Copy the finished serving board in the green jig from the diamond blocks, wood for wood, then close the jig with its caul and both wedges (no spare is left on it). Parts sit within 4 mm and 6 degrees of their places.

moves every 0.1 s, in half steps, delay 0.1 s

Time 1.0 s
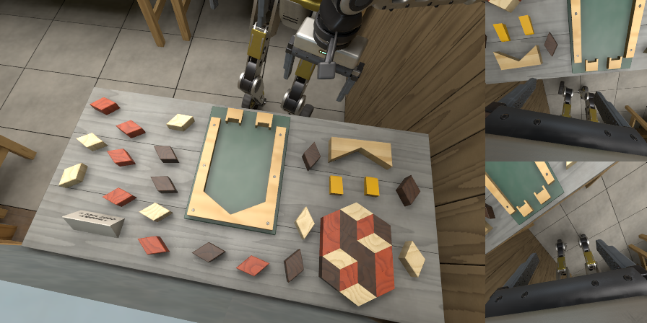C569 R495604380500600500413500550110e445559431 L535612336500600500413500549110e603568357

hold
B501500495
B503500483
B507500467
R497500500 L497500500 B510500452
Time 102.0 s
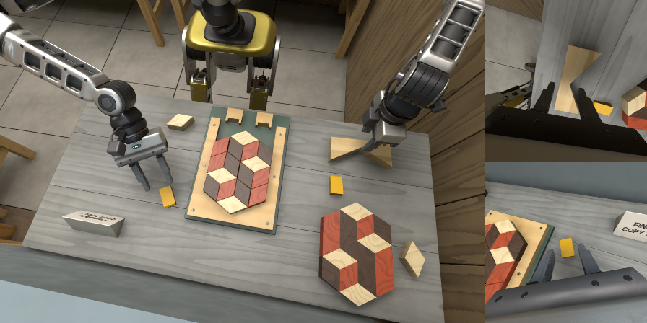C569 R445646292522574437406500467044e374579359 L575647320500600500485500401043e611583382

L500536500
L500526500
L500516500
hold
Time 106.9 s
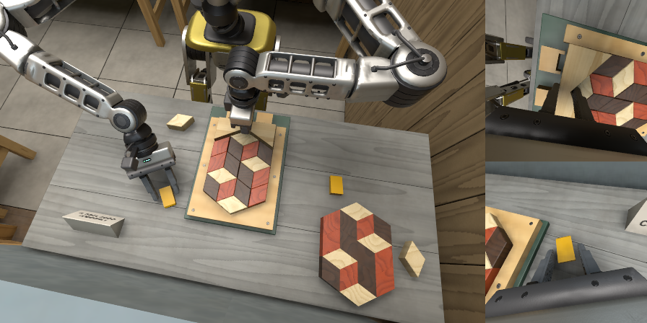C569 R447658289521574437405500468044e378587356 L499648333502600499482500402027e569590324

L501502499
L501502499
hold
hold
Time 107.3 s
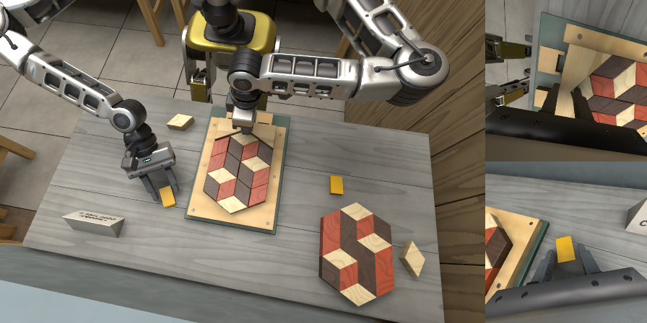C569 R447658289521574437405500468044e378587356 L499649333500600500482500402027e571590324

R500500500500500500460 L500500500500500500510
R500500500500500500460 L500500500500500500508
R500500500500500500467
hold
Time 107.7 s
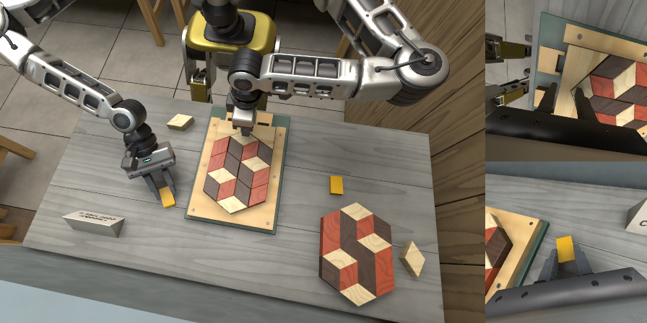C569 R447658289521574437405500468029e378587356 L499649333500600500482500402035e571591324

R500496500 L500496500
R500474500 L504478499500498497500
R501450499501504501500 L513458490500492497500
R500438494508520503500e517450486 L542458465499474490500
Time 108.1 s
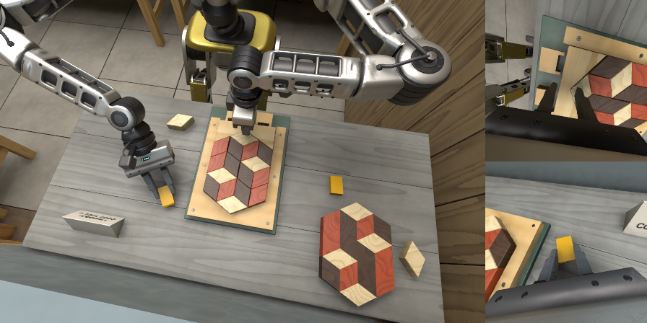C569 R447654289521574437405500468029e377586356 L500646332501600500483500401035e571590324

R503440492515538504500e540448470 L573472440499452482500
R502454490523556506500e561456457 L587488429500438477500
R503468492528568506500 L589496431505432476500
R504474490531572503500 L586498436507430476500
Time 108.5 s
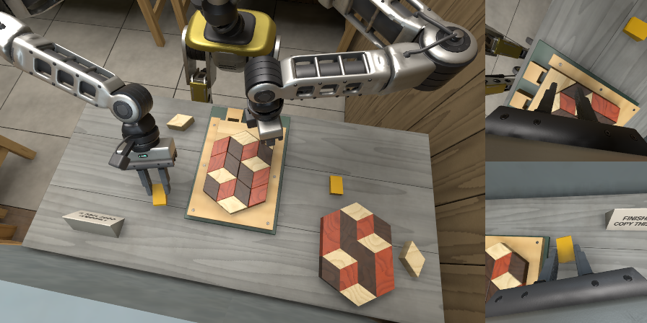C569 R447643287499583444400499500029e385575351 L515641320514599503520500402035e578585328

R509478492530572499500 L583498439509430475500
R510484493528572495500 L579498443513430476500
R513486493527572491500 L574498445516430479500
R514488492526570486500 L576498443519430482500
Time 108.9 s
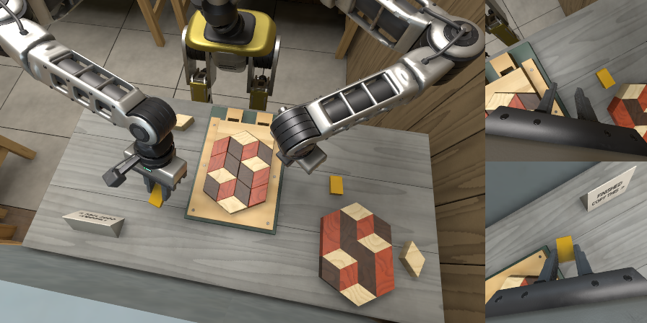C569 R449638285477593472415494552029e402573342 L533640307525594523568500426035e581584331

R517488492523570483500 L576500440521430485500
R520490489520572481500 L575506439521434488500
R521490488517572478500 L570514440519442490500
R521492485513570473500 L552524456511458495500
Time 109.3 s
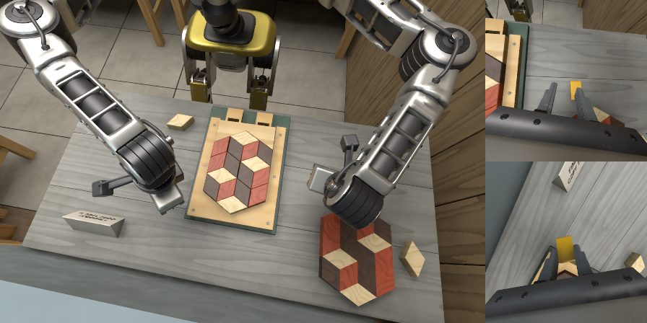C569 R453636284482598501453491588029e415576338 L549641294515586549595500470035e579586329

R523492483509570472500 L529530475507476496500e472476483
R524492482506572472500 L510522490503490497500e479468484
R526492481505572470500 Le492484494
R526494478499572470500
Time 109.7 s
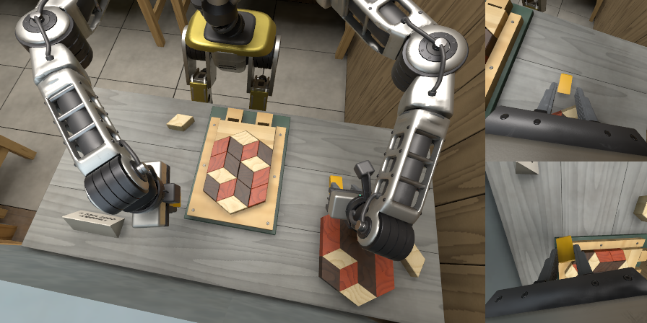C569 R459634280507599511503489599029e420579337 L555645289508583555599499486035e573583325

R524494474493572470500
R525494471491572470500
R523492469488572473500
R523492469483572474500 L501500499
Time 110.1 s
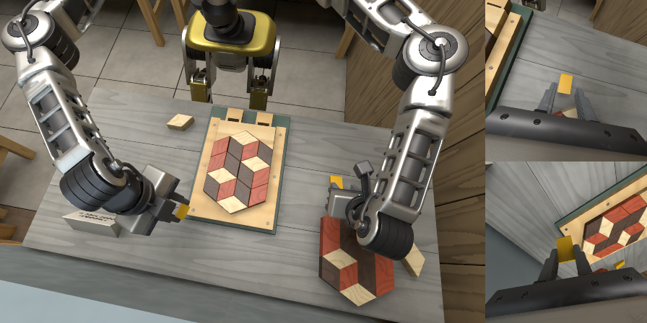C569 R464633274531595495551487585029e411582338 L555646289509583555599499486035e573583325

R522494468481572477500
R519494465478572480500
R518492464476572481500
R516492465475570485500
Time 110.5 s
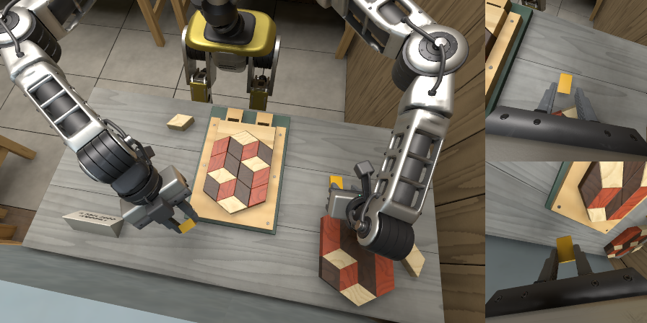C569 R469631267535586462586486549029e402582341 L555645289509583555599499486035e573583325

R513494465473570490500
R515496466472568494500
R513494465472566497500
R512494469479554498500
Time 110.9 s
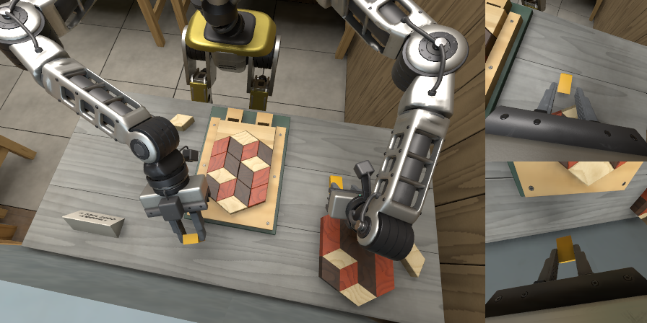C569 R472630259513573433599486504029e406579340 L555646289509583555599499486035e573583325

R507496479484538498500
R503498489492520500500
hold
hold
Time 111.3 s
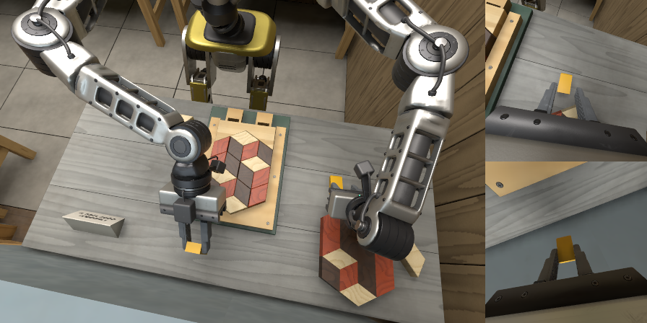C569 R473629255496566425597485482029e417580337 L555646289509583555599499486035e573583325

R500498500500500500500
hold
R500500500
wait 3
L503520511501498501511
L504542521
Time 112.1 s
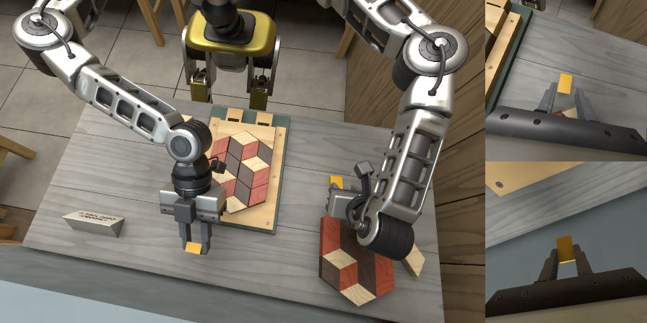C569 R473629255496566425597485482029e417580337 L555646289509583555599499486035e573583325

L504554516
L500552506
L499536501
L500516500
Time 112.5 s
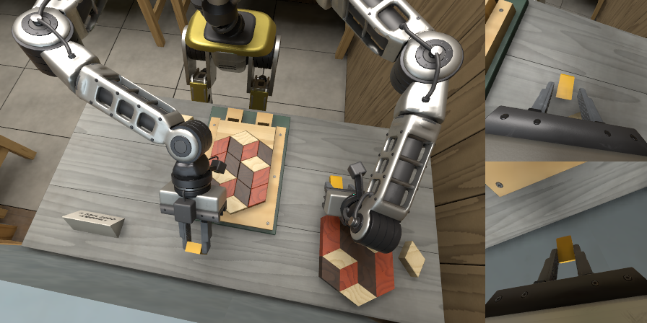C569 R473629255496566425597485482029e417580337 L556656292508583556599500487046e574588326

R500498500 L500506500
hold
hold
hold
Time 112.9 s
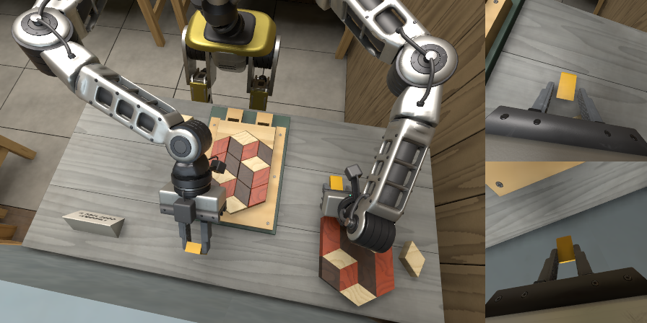C569 R473629255496566425597485482029e417580337 L556658292508583556599500487046e574589326

L500498500500500503460
L500498500500500503460
L500500500500500500462
hold
L500488500
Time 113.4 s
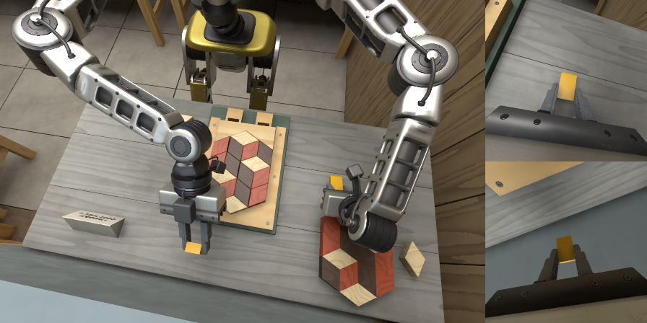C569 R473629255496566425597485482029e417580337 L556658292507583556599501487029e574589326

L501466499
L497442491491498503500
L490424479476498507500
L482426462459498512500
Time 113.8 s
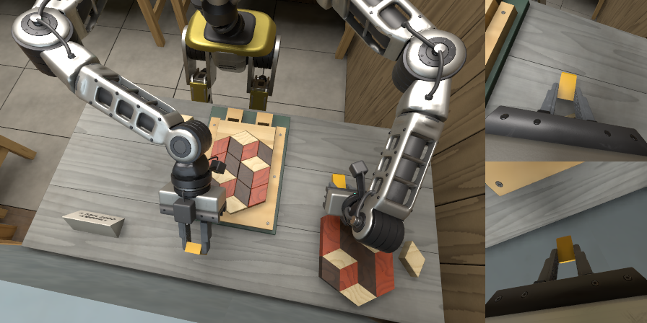C569 R473629255496566425597485482029e417580337 L555651291506584553599501487029e576585327

L474440444443496516500
L471456433435494519500
L471468427432494519500
L470476426432494519500e539496537
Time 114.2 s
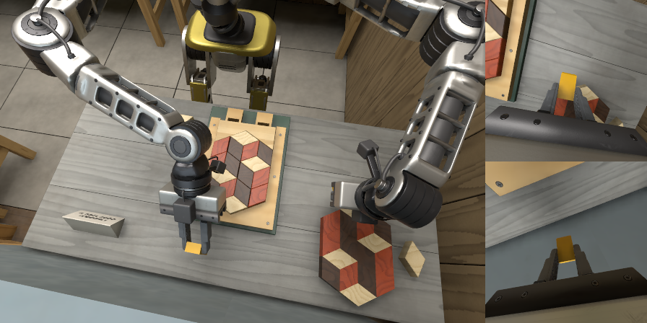C569 R473629255496566425597485482029e417580337 L550638280495599517599507488029e586578335

L469478425430496517500e535502536
L467480423428496517500e532506536
L467482423428494517500
L467484423432494516500
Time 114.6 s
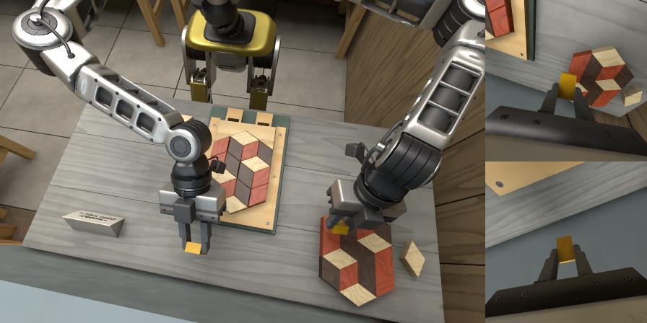C569 R473629255496566425597485482029e417580337 L544633264483592465598513487029e594578343

L467486423436496515500
L470488432446498510500
L474492447460498508500
L484498466476498504500
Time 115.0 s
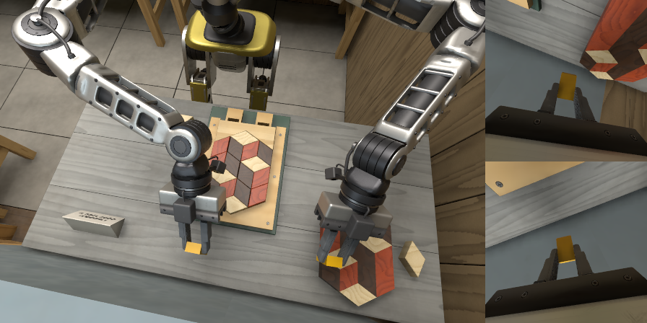C569 R473629255496566425597485482029e417580337 L537629248476564427597516483029e595583343

L493500484
L500500497497500500500
L501502501
hold
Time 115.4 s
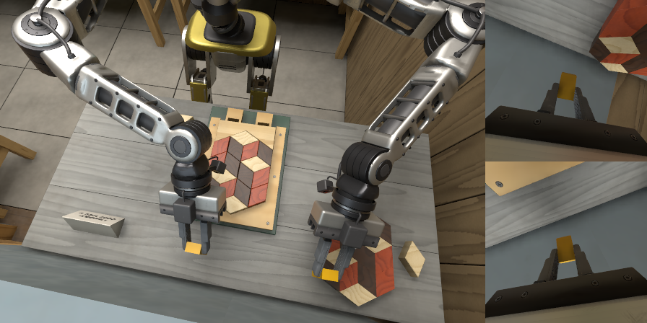C569 R473629255496566425597485482029e417580337 L534628243475555420597516481029e593585342

B497500500
B490500500
B480500500
B469500500
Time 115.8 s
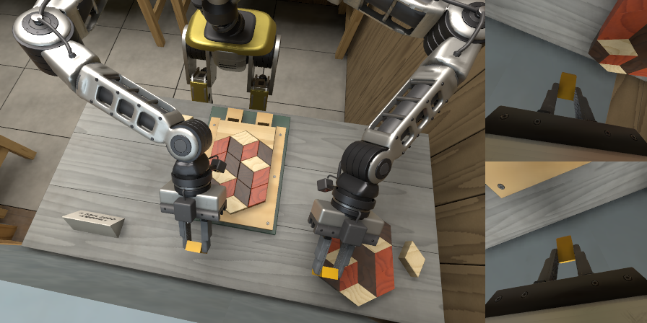C569 R474630257496566425597485481029e417580339 L535629245475555420597516481029e594585344

B459500500
B450500500
B444500500
B439500500
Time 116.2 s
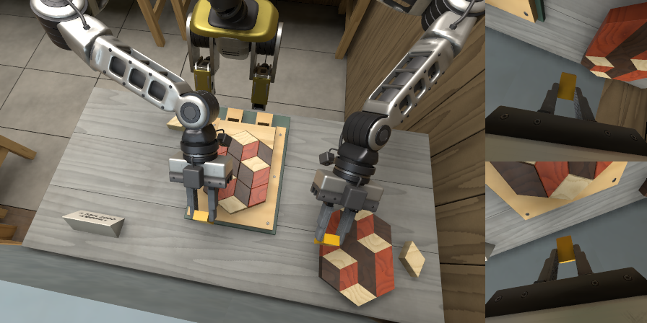C569 R477629273496566425597485481029e421580356 L538629261476555420597516481029e597585360

B435500500
B433500500
B434500500
B436500500
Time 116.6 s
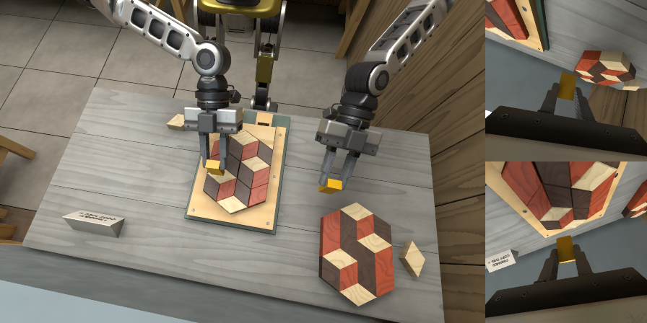C569 R482629301496566425597485482029e426580383 L543628289475555420597516481029e602585388

B439500500
B444500500
B452500500
B460500501
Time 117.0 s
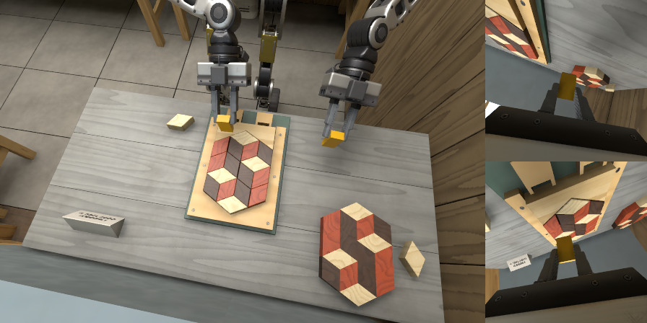C569 R487629328496566425597485482029e431580410 L548628316475555420597516481029e607585414

B470500501
B480500500
B490500499
hold
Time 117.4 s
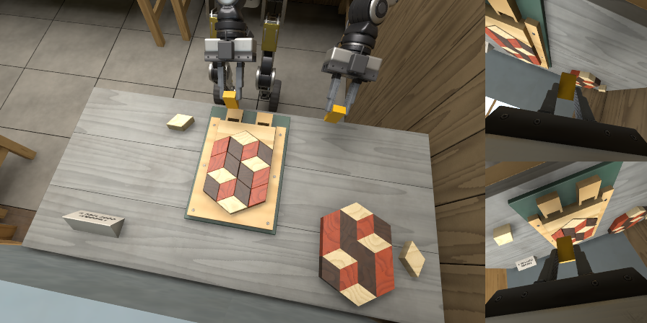C569 R490629342496566425597485482029e433580423 L551628330476555420597516481029e610585428

hold
hold
hold
R500520497
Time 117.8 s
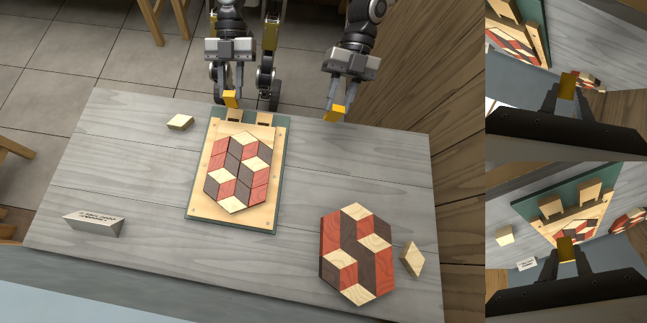C569 R490629342496566425597485482029e433580424 L551629330476555420597516481029e610585428

R500540494
R500548494
R499546499499500499500
R500538500
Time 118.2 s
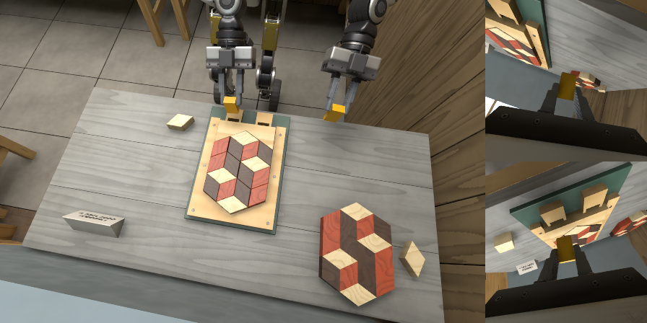C569 R490636341496566425597485481029e435584424 L551628330476555420597516481029e610585429

R500528500
R501524501
R500524500
R497516500
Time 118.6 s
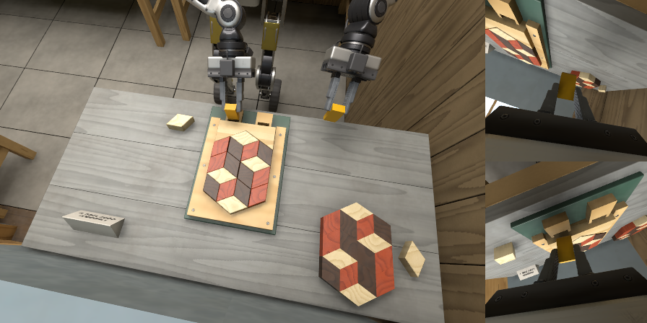C569 R490643341497566425597484482029e435589424 L551628330476555420597516481029e610585429

R493506501500500503500
R496502501501500510500
R501506499504500518500
R504514499505500520500
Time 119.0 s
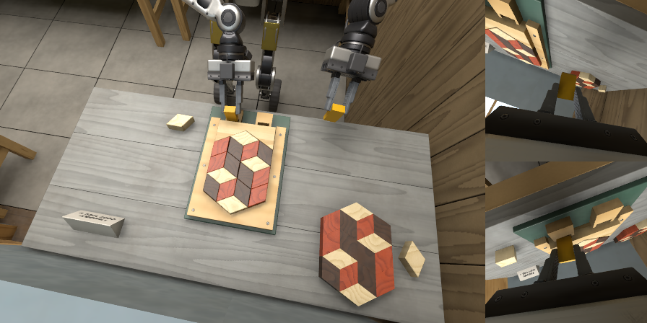C569 R489645341495566425597487482029e436590424 L551628330476555420597516481029e610585429

R506518497504500518500
R504516499
R503512500
R501510501500500500500
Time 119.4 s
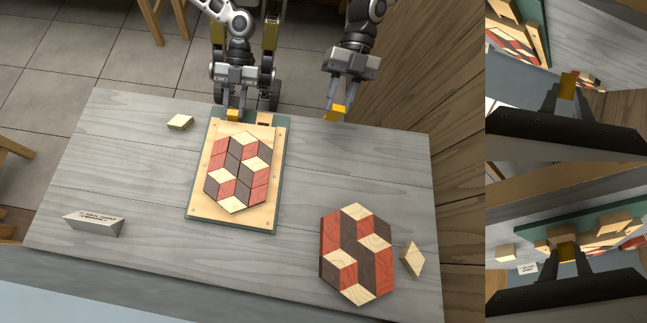C569 R490648340486567427598500481029e443591424 L551628330476555420597516481029e610585429

hold
R501504501
hold
hold
R501504501503500500511 L487500501
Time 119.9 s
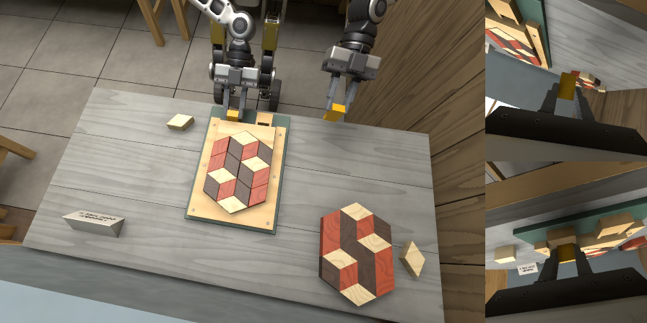C569 R490649340486566426598500481029e444591424 L551628330476555420597516481029e610585429

R501502504 L473500504
R501492507 L456500506
R503476511 L445498509
R501462510 L433500512
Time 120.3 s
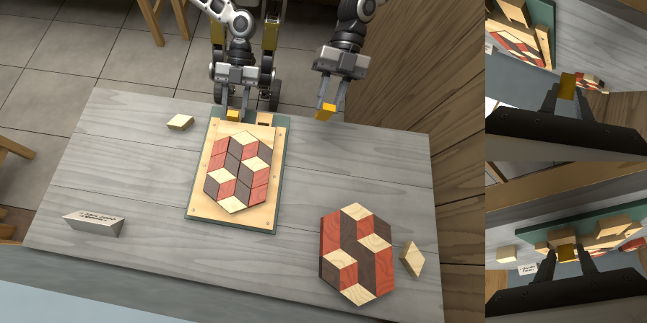C569 R490648342486567427598500481040e443591424 L544628331476555420597516481029e608586427

R496452507 L425504514e467504468
R471450519511506497500 L419504514
R441454537527512493500e446452505 L421506513
R419474554543518489500 L422514511
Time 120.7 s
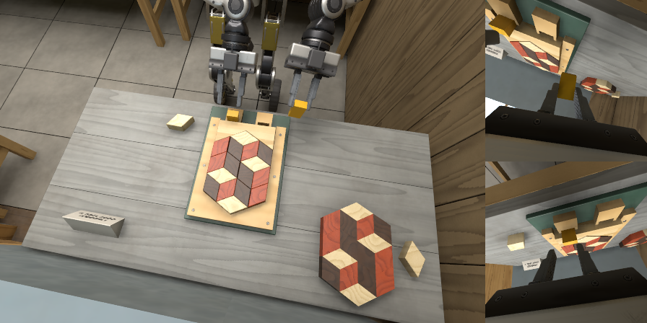C569 R486638345485571432598500478040e438585423 L528629334476555420597516481029e601587420

R408494566554522484500 L428522512501500499500
R407504571561526480500 L443530510
R408506572561526477500 L459532506e466518482
R415508568556524477500 L476532504e479512490
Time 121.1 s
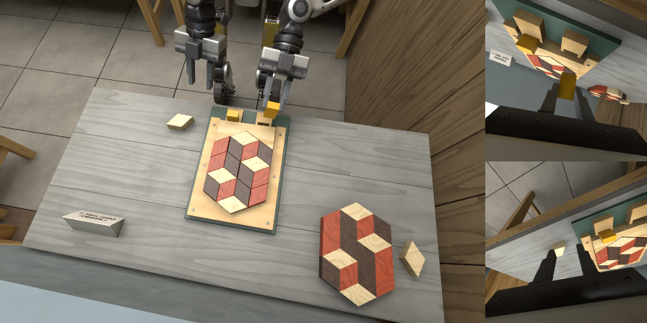C569 R467636359487594467593499462040e423579426 L513634336476556421597515482029e591591413

R424508562547520477500 L490526501
R444512546533514482500 L499516501
R464516529520508492500
R483512514510504496500
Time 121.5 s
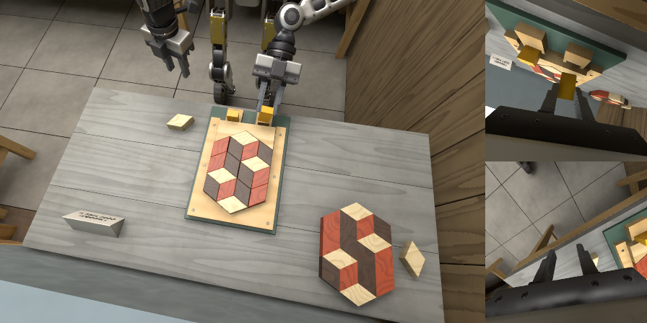C569 R453639371499600497587499451040e411582431 L511639337476556420597515481029e588594412

hold
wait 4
R499500499
hold
hold
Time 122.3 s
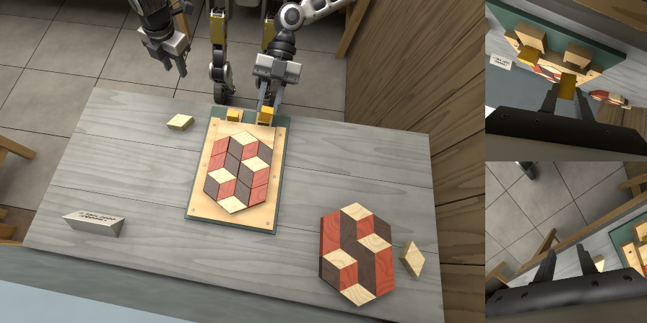C569 R451640372500600500586500450040e410583431 L511639337476556420597516481029e588593412

hold
L499510501
L497522500
L499526499
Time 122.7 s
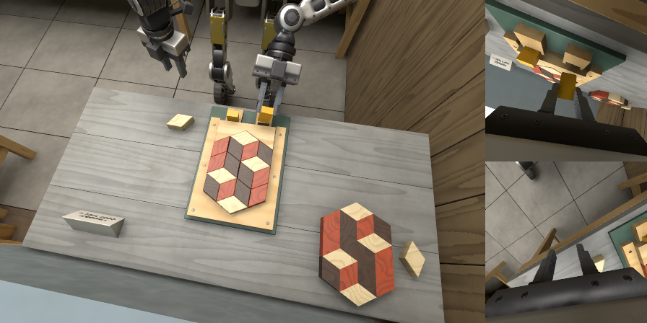C569 R451640372500600500586500450040e410583431 L511640337476556420597515481029e588594412

L501524499
L504514499
L504506499499500499500
L501504499497500491500
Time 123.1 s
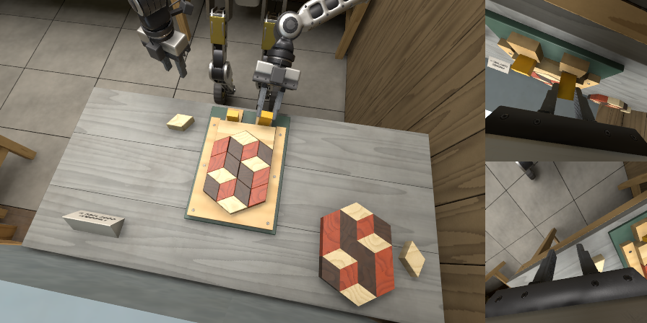C569 R451640372500600500586500450040e410583431 L512644336476556420597515481029e587597412

L497508500496500482500
L494514500496498479500
L494516500496498482500
L497516500499500490500
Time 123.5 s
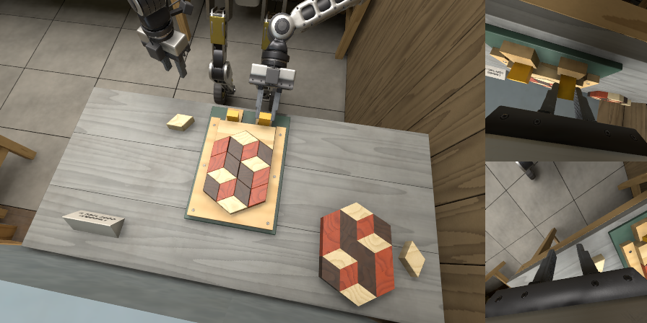C569 R451640372500600500586500450040e410583431 L511646336483556419598503482029e584597411

L499514501
L500510500
L500506500
Le497494497
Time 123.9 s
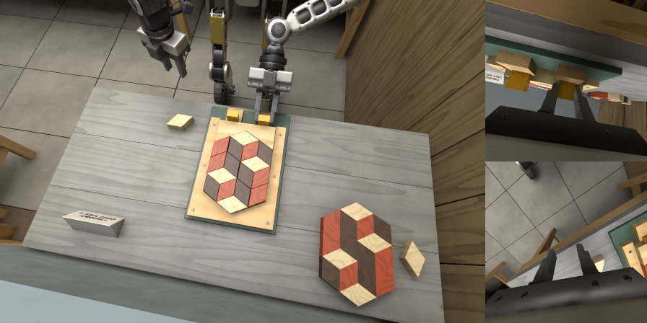C569 R451640372500600500586500450040e410583431 L511649336485556418598500482029e582598410

hold
hold
hold
L500504500500500500511
hold
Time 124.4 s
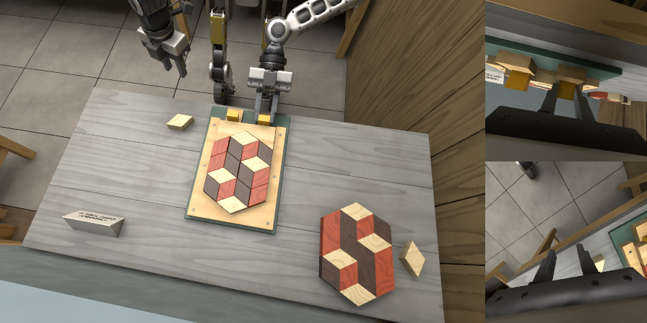C569 R451640372500600500586500450040e410583431 L511649336485556418598500482029e582597410

hold
hold
L500494506
L501484513
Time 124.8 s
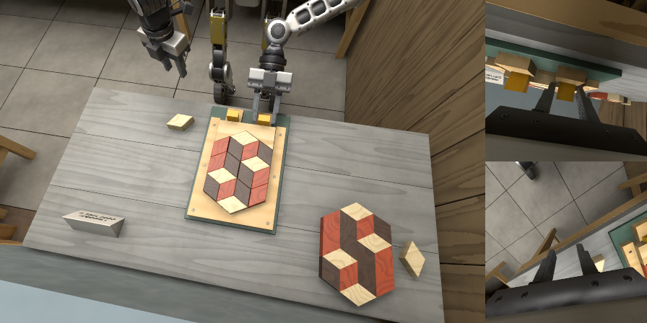C569 R451640372500600500586500450040e410583431 L511649336485556418598500482040e582598410

L503472511
L501462507
L500452503509500497500
L503440503523500495500
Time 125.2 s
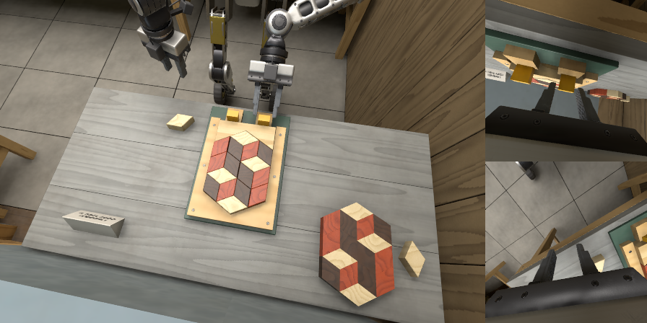C569 R451640372500600500586500450040e410583431 L511644338485556418598500482040e584595410

L501436507535500493500
L503444511545500492500
Re499500499 L501456516543500492500e476446490
L501468518534500495500
